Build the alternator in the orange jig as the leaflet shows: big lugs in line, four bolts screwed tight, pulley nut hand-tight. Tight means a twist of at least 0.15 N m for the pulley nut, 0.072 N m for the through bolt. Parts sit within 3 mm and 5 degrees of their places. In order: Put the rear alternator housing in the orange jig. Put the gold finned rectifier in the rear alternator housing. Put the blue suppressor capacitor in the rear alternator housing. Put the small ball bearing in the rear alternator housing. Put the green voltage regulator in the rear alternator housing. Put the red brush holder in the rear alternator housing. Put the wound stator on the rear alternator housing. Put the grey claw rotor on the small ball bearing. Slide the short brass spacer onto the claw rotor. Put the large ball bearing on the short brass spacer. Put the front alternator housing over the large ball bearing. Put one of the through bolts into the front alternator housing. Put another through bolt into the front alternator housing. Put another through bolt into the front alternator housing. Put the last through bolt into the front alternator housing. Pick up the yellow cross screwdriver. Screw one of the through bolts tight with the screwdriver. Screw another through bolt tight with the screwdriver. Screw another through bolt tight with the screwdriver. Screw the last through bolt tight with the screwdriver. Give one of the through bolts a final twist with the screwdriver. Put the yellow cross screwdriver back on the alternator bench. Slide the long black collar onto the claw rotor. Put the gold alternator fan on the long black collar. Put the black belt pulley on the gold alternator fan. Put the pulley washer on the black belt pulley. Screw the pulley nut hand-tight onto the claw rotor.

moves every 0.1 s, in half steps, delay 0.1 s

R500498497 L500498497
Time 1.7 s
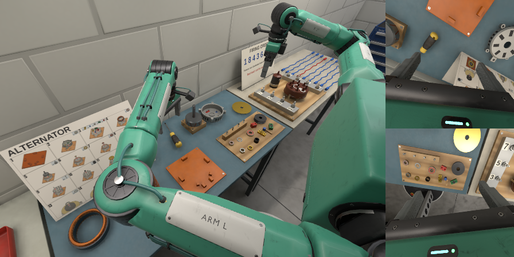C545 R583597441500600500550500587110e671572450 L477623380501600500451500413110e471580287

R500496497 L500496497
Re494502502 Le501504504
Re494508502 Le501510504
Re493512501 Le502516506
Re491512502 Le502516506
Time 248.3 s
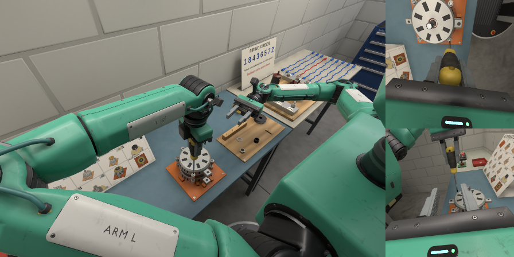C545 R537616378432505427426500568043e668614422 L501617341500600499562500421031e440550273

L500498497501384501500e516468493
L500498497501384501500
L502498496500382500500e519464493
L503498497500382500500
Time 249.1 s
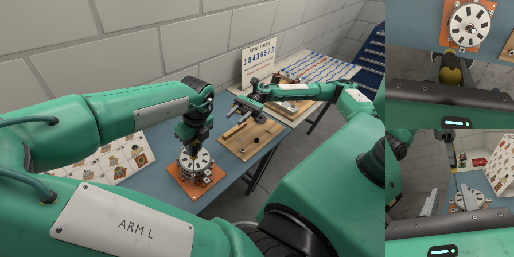C545 R537616378432505427426500568043e668614422 L501617341501600500559500581031e450533269

L501498499501392501500e523470498
L501498499500432500500
L500498497500474500500
hold
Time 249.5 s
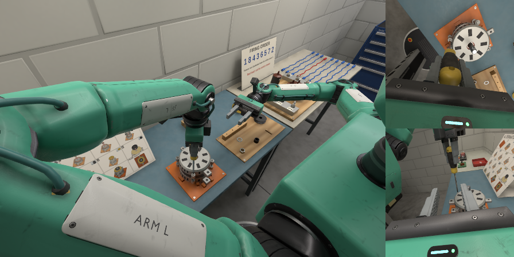C545 R537616378432505427426500568043e668614422 L501617341501600500500500600031e453529269

hold
L500506497500502500500
L501512499500510500500
L501510499499550499500
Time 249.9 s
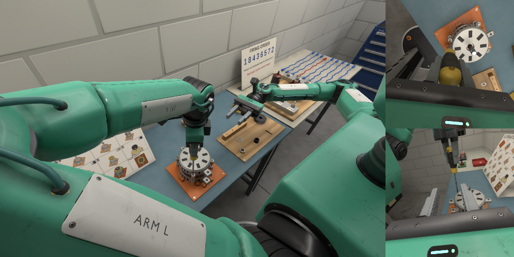C545 R537616378432505427426500568043e668614422 L501617341501600500500500600031e453529269

L500506497499592499500
L500506497500614497500
L499504496500618497500e472544508
L500504497499620499500
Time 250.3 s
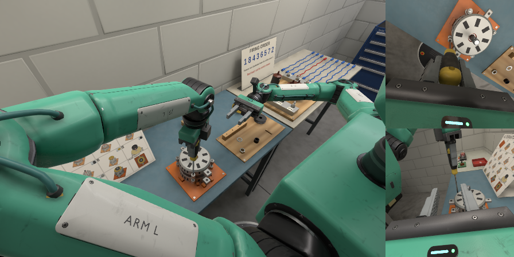C545 R537616378432505427426500568043e668614422 L501618341500600499553500585031e448536271

L500504497499620499500
L500504497499620499500e479538509
L499504496499620499500
L502504496500618500500e484532510
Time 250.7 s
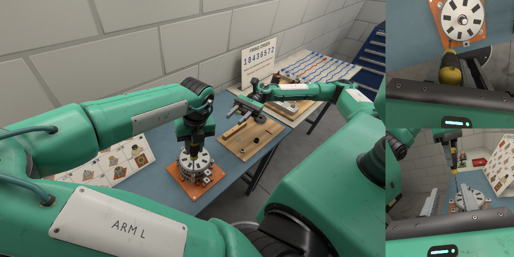C545 R537616378432505427426500568043e668614422 L501618341500600499600500502031e442545272

L500504497500618500500
L500504497499620499500e484534510
L499504499499620499500
L500504497499620499500e487532510
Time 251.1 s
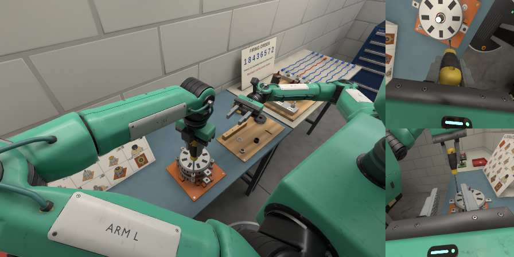C545 R537616378432505427426500568043e668614422 L501618341499600499574500433031e440550274

L500504497500620500500
L500504497500622500500e490532510
L500504497500620500500
L500504497500618500500e491526505
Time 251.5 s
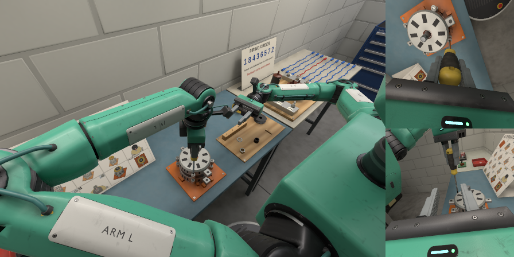C545 R537616378432505427426500568043e668614422 L501618341499600500495500400031e437556275

L500504497500618500500
L500504497500620500500
L500504497500620500500e491530505
L499504499500622500500
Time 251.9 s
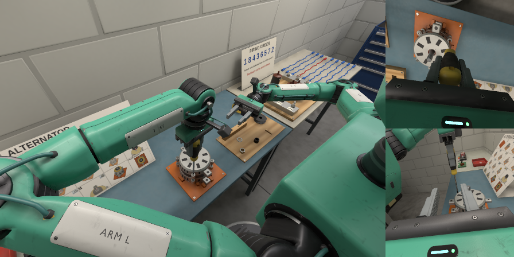C545 R537616378432505427426500568043e668614422 L501618341499600501421500439031e435562276

L501502499500612500500e493522504
L501496499500566500500
L501488499500512500500
L501488499501452501500
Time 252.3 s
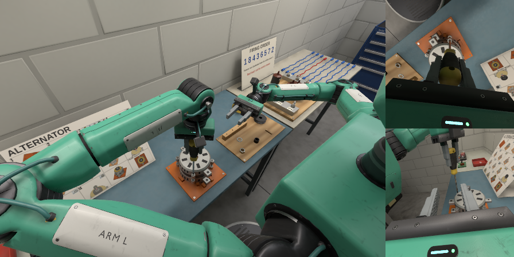C545 R537616378432505427426500568043e668614422 L501618341500600501400500507031e434566277

L500494497501406501500e507476496
L500498497501386501500
L500496497501384501500
L501498499500384500500e507476496
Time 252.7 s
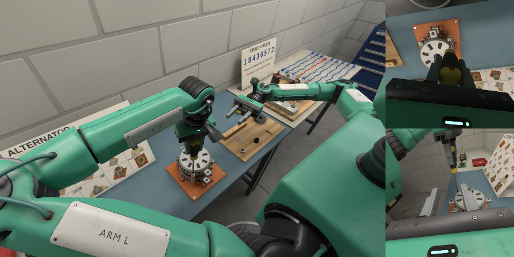C545 R537616378432505427426500568043e668614422 L501617341499600501412500453031e436562276

L501500499501382499500
L500498497501382501500e509472495
L500496497501382501500
L500498497501384501500e510472496
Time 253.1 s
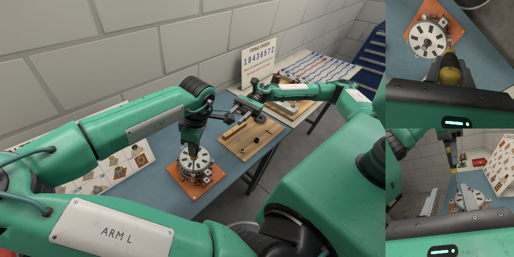C545 R537616378432505427426500568043e668614422 L501617341499600500480500402031e437556275

L500500497501384501500
L501498499501384501500e510472493
L501498499501382499500
L502498496500384500500e514470492
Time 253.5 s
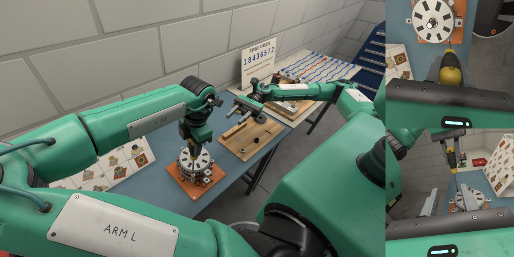C545 R537616378432505427426500568043e668614422 L501617341499600499561500421031e440550274

L502498496501384501500
L501496499501382501500e519464493
L501498499501382501500
L500498497501382501500
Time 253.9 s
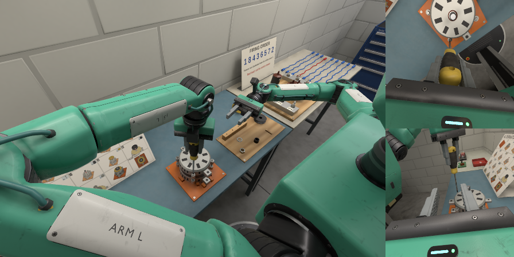C545 R537616378432505427426500568043e668614422 L501617341501600499600499506031e444542271

L500498497501382501500e520466495
L500498497500382500500
L501498499500384500500e528460495
L501498499501382501500
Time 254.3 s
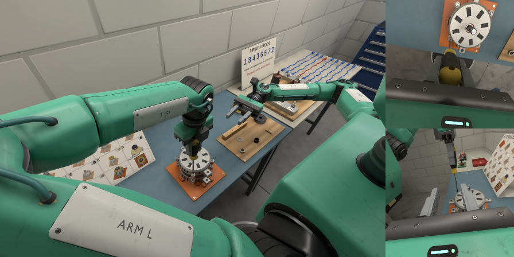C545 R537616378432505427426500568043e668614422 L501617341501600499559500581031e449534270

L501498499501392501500
L503498497500432500500
L500498497500476500500
hold
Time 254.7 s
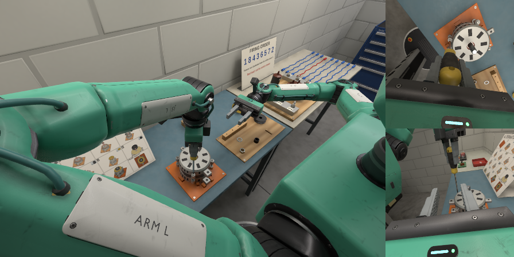C545 R537616378432505427426500568043e668614422 L501617341501600500502500600031e453529269

hold
L500506497
L502512496500508500500
L500508497500548500500e490514510
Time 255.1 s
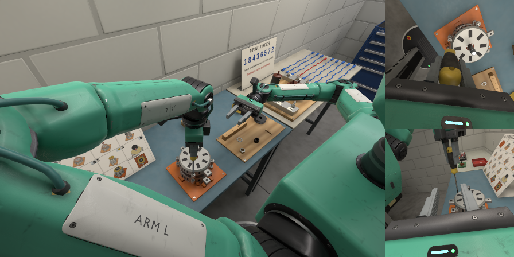C545 R537616378432505427426500568043e668614422 L501617341501600500500500600031e453529269

L500504497500592500500
L500504497500616500500
L500504497500618500500
L500504497499620499500e473542512
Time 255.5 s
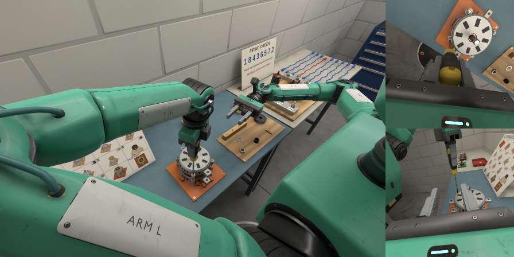C545 R538616378432505427426500568043e668614422 L501618341500600500553500585031e449534270

L500504497499620499500
L500504497500620500500e479538509
L500504497499618499500
L500504497499620499500e481536510
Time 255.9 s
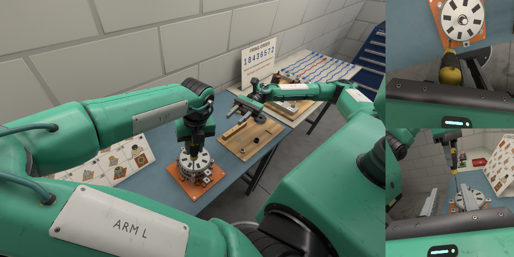C545 R537616378432505427426500568043e668614422 L501618341500600499600500502031e443544272

L500504497499620499500
L500504497500618500500e483534508
L499504496499620499500
L500504497499622499500e486532508
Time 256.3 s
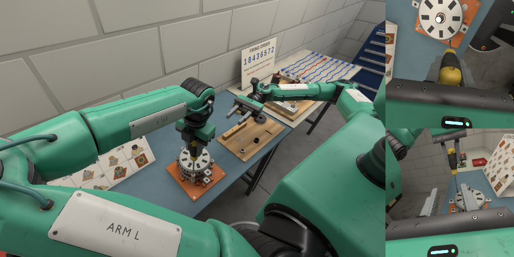C545 R537616378432505427426500568043e668614422 L501618341499600499566500425031e440551274

L500504497499620499500
L500504497500618500500e489530508
L500504497500620500500
L500504497500618500500e490530507
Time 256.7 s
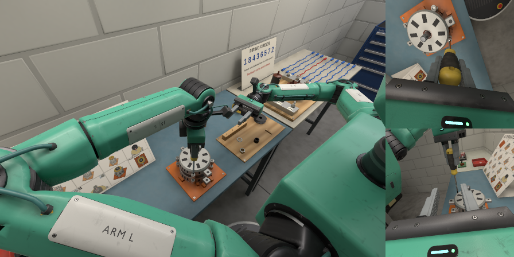C545 R537616378432505427426500568043e668614422 L501618341499600500495500400031e438555275

L500504497499620499500
L500504497499620499500e491528505
L500504497500622500500
L500504497500620500500
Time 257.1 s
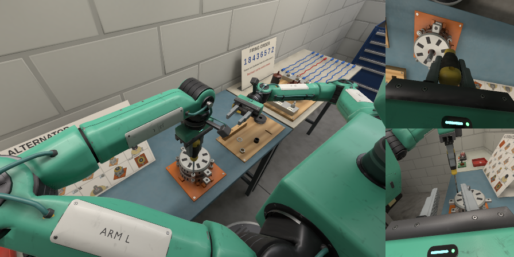C545 R537616378432505427426500568043e668614422 L501618341500600500414500449031e435562276

L500502497500610500500e494524506
L500494497500566500500
L500488497500512500500
L501488499500452500500
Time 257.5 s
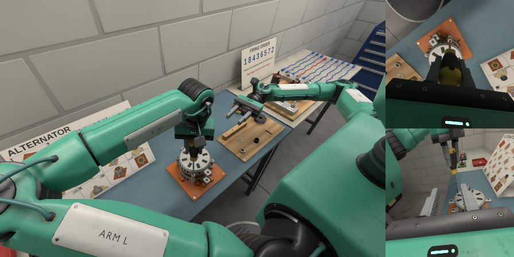C545 R537616378432505427426500568043e668614422 L501618341500600501400500507031e435565276

L501494499501408501500e506478497
L501498499501388501500
L500498497500384500500e509474495
L500498497500384500500
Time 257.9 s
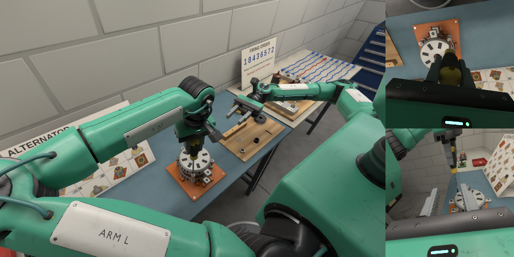C545 R537616378432505427426500568043e668614422 L501617341499600501418500443031e436560275

L500498497501384501500e509474495
L501498499501382501500
L502498496501382501500e510472496
L500498497503382500500
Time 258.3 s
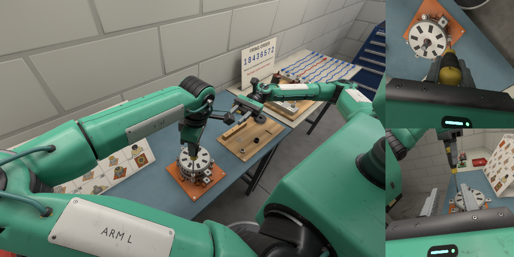C545 R537616378432505427426500568043e668614422 L501617341499600500479500402031e438556275

L500498497501384499500e513472493
L500498497500382500500
L501498499501382501500e516468496
L503498497501384501500
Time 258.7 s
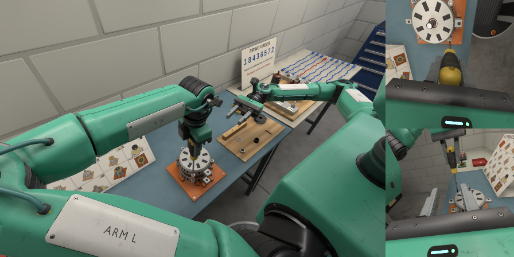C545 R537616378432505427426500568043e668614422 L501617341500600499561499421031e440549273

L502498496501384501500e517468495
L500498497500382500500
L501498499500382500500e518466496
L501498499501382501500
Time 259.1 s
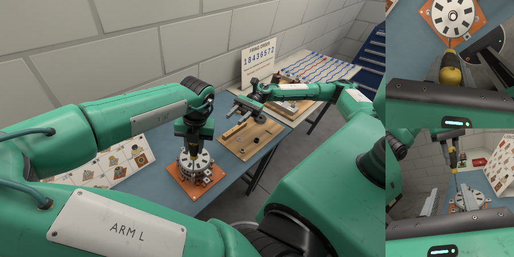C545 R537616378432505427426500568043e668614422 L501617341500600499600500495031e444543271

L501498499501382501500e526462495
L500498497501382501500
L500498497501382501500
L500498497500384500500e531458498
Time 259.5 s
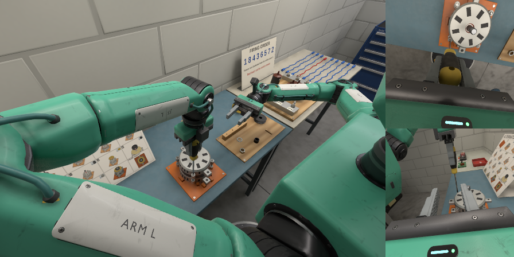C545 R537616378432505427426500568043e668614422 L501617341501600500567500574031e449535270

L500498497500390500500e517478500
L501498499500430500500e500500503
L500500497500474500500
hold
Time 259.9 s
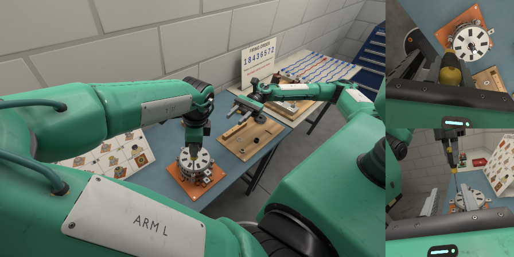C545 R538616378432505427426500568043e668614422 L501617341501600500502500600031e452530269

hold
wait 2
L501498499
hold
hold
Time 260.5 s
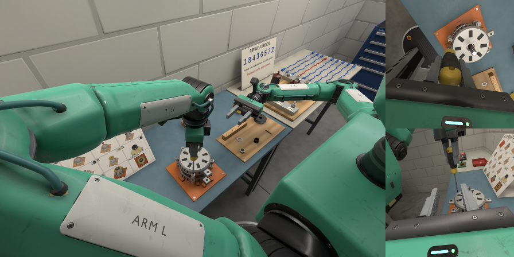C545 R537616378432505427426500568043e668614422 L501617341501600500500500600031e452530269

hold
L501506499
L501512499501508501500
L500510497500546500500
L500504497500586500500
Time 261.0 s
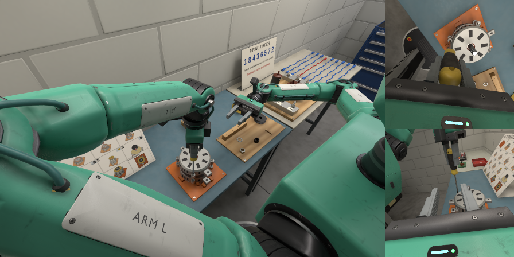C545 R537616378432505427426500568043e668614422 L501618341500600500506500600031e452530270

L500504497500606497500
L500504497500612497500e472542508
L500504497500614497500
L500504497500612500500
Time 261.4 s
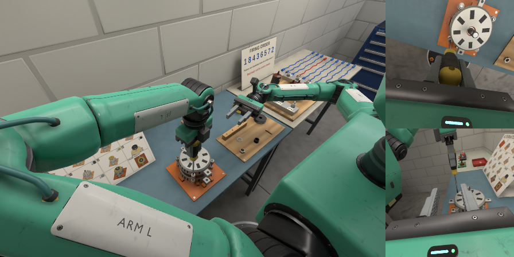C545 R537616378432505427426500568043e668614422 L501618341500600499574500567031e446538271

L500504497500612500500e480536508
L500504497500612497500
L500504497499614499500e484530507
L500504497499612499500
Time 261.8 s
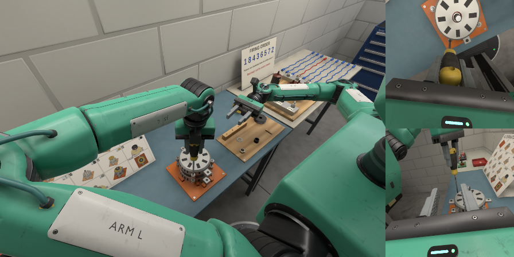C545 R537616378432505427426500568043e668614422 L501618341500600499600500491031e442545272

L500504497499612499500
L500504497499612499500e484532507
L500504497500612497500
L500504497499612499500e487530507
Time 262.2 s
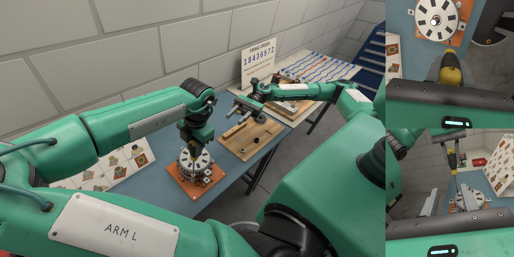C545 R537616378432505427426500568043e668614422 L501618341499600499562500421031e439551274

L500504497499612499500
L500504497500612500500e490528507
L500504497500614500500
L500504497499612499500e491526508
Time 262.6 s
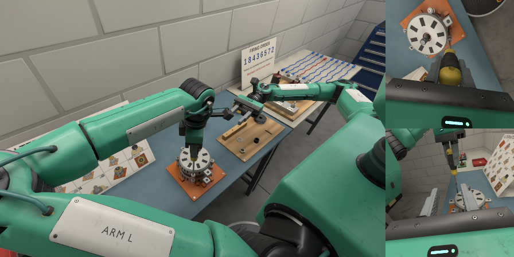C545 R537616378432505427426500568043e668614422 L501618341499600500474500404031e437558275

L500504497499612499500
L501504499500612500500
L503504497500612500500e493526507
L500502497500612500500
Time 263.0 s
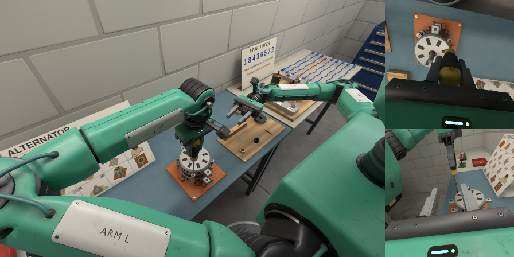C545 R537616378432505427426500568043e668614422 L501618341499600500417500444031e435563276

L500502497499614499500e493526504
L500502497499612499500
L502502496500612500500e496524507
L502502496500606500500
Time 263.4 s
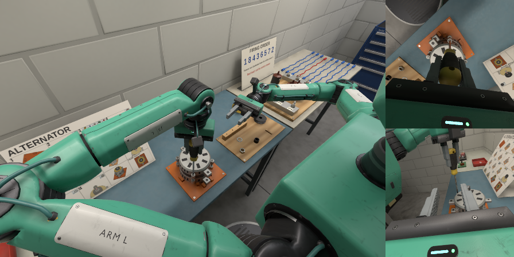C545 R537616378432505427426500568043e668614422 L501618341500600500403500522031e434567277

L501502499500568500500
L501502499500530500500
hold
hold
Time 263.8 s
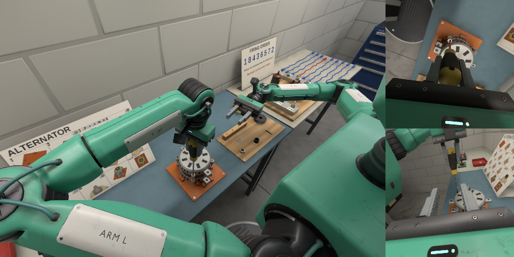C545 R537616378432505427426500568043e668614422 L501618341500600500418500558031e434570278

L500478497500498500500
L500456497500486500500e506472494
L497460503500446500500e507468496
L493484510501408501500e506474497
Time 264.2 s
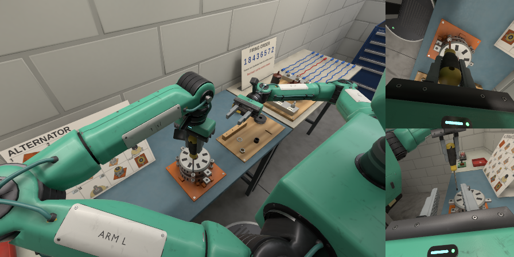C545 R537616378432505427426500568043e668614422 L501613341500600500413500550031e434568278

L490498513501390501500e506478497
L487500512500386500500e507476496
L487498512500386500500e507476496
L488496511501388501500e506480497
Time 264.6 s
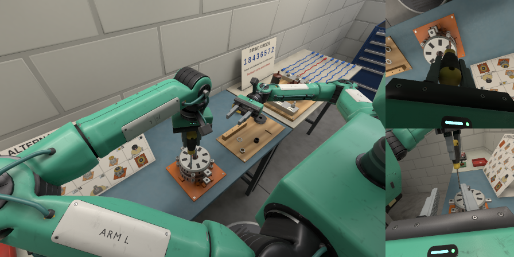C545 R537616378432505427426500568043e668614422 L498613345500600500404500471031e436562277

L490498510501386501500e507482499
L490498513501384501500e507478499
L490498513501386501500e508476500
L488498511501386501500e508476500
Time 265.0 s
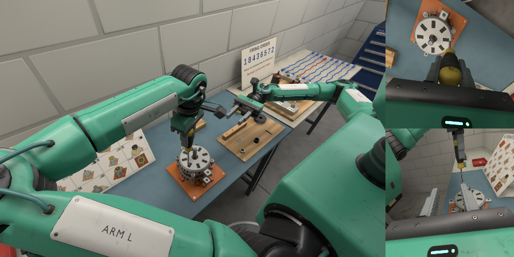C545 R537616378432505427426500568043e668614422 L496612347499600499458499409031e437557276

L488498511501386501500e509476497
L488498511501386501500e510478499
L490498513503384500500e511478500
L488498511501384501500e511476500
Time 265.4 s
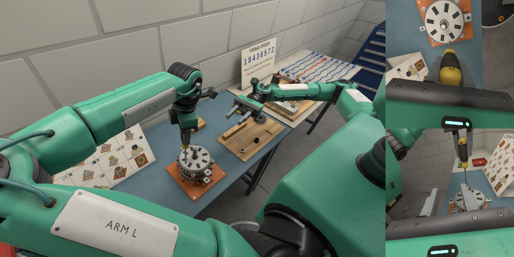C545 R537616378432505427426500568043e668614422 L493612350500600499540499408031e440552276

L488498511501384501500e513474502
L488498511501384501500e513474502
L491498511501386501500e514474503
L491498511501386501500e517472503
